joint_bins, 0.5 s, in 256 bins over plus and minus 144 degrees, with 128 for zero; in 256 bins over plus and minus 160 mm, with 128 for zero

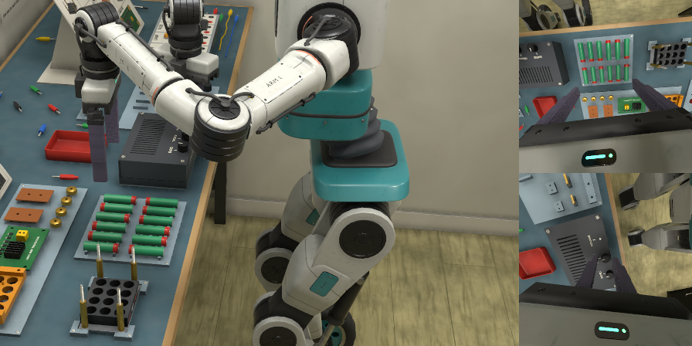R joints 85 4 -87 105 86 -94 37, 324 56 101, 0 0 -100, -90 45 0, 36. L joints 78 57 -64 104 87 -107 45, 449 299 165, 0 0 -100, 0 100 0, 128. Torso joints 343. Base. Camera 178 1660 984, -1 -85 -53, -100 -1 4

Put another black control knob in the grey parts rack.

127 128 127 128 127 129 128 71 128 128 128 128 128 128 128 255 128 128 128 128
